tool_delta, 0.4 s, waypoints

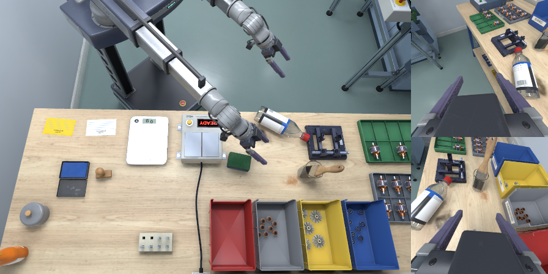R 259 936 294, 64 73 -22, -20 -12 -97, 80. L 369 924 661, 69 68 -25, -34 0 -94, 80. Camera 1104, 4 94 35, 100 -4 0

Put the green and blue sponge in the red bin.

R430510446499499499500 L497501503
